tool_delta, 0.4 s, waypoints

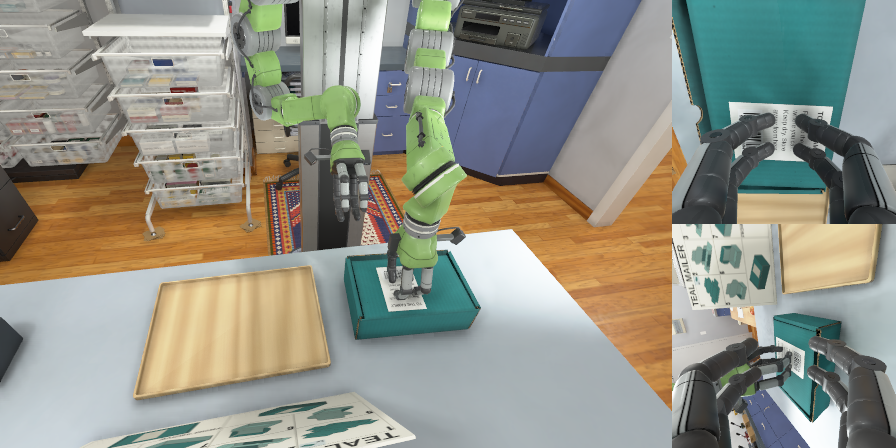R 54 441 555, 12 57 -81, -8 82 57, 54, tips 19 -35 146, 18 35 147, -18 34 147, -18 -34 147. L 162 529 433, 0 100 -2, 14 -1 -99, 20, tips 18 19 146, 18 -17 146, -18 -18 146, -18 19 146. Base. Camera 1500, 3 65 76, 100 -5 0

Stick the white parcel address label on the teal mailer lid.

R508496496500501500506t500497500i500503500m500504500r500497500 L500492509502500500561t500533499i500465498m500468499r500532499 B500500500
